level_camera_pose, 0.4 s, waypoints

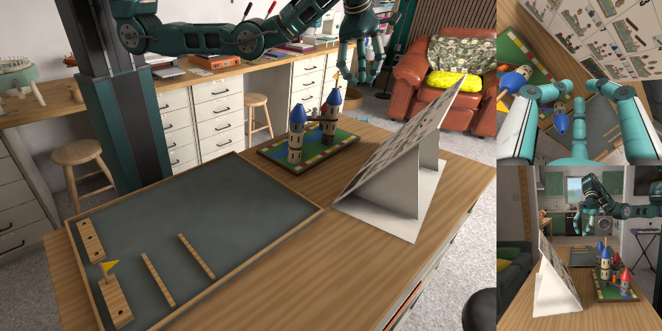R 285 198 692, 17 95 -25, -40 -16 -90, 22, tips 0 -19 152, 17 10 153, -17 10 152. Base. Camera 470, -1 56 83, 100 2 0
R571549423517595475460484410022t500500500i500500500m500500500 B500500500

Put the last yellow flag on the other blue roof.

R571551385536577447477453415022
